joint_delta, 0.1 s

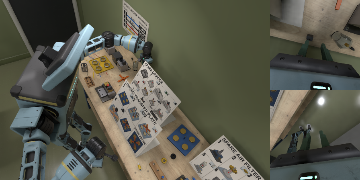R joints 119 79 -99 131 -83 93 53, 325 -346 171, 0 0 -100, 0 -100 0, 31. L joints 100 53 -90 66 89 -87 49, 554 462 103, 0 0 -100, -60 80 -1, 41. Torso joints 494. Base. Camera 463 -628 1170, 1 62 -79, 100 6 6

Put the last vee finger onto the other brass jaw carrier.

L484500501500495517499500 B500500500
